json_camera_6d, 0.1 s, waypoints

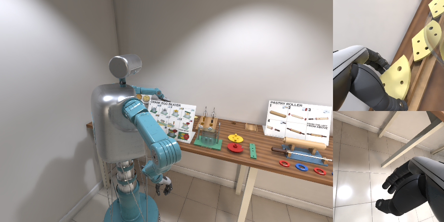R -25 471 944, -15 94 30, 88 -1 48, 24, tips 15 27 125, 21 67 126, 4 67 125. L 4 -33 1784, 1 93 38, -82 23 -52, 70, tips 15 -4 124, 21 -89 125, 4 -90 125. Base. Camera 1585, -1 -92 -38
{"right": {"position": [-0.025, 0.471, 0.944], "rotation": [-0.454, -0.334, 0.826, 0.879, -0.015, 0.477], "gripper": 0.024, "thumb": [0.015, 0.027, 0.125], "index": [0.021, 0.067, 0.126], "middle": [0.004, 0.067, 0.125]}, "left": {"position": [0.004, -0.033, 1.784], "rotation": [0.568, 0.305, -0.765, -0.823, 0.225, -0.522], "gripper": 0.070, "thumb": [0.015, -0.004, 0.124], "index": [0.021, -0.089, 0.125], "middle": [0.004, -0.090, 0.125]}, "base": [0.000, 0.000, 0.000]}

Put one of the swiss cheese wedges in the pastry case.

{"right": {"position": [-0.025, 0.471, 0.944], "rotation": [-0.462, -0.332, 0.822, 0.874, -0.016, 0.485], "gripper": 0.024, "thumb": [0.015, 0.028, 0.124], "index": [0.021, 0.067, 0.126], "middle": [0.004, 0.066, 0.125]}, "left": {"position": [0.004, -0.055, 1.775], "rotation": [0.568, 0.305, -0.765, -0.823, 0.225, -0.521], "gripper": 0.054, "thumb": [0.015, -0.013, 0.124], "index": [0.021, -0.084, 0.126], "middle": [0.004, -0.086, 0.125]}, "base": [0.000, 0.000, -0.001]}
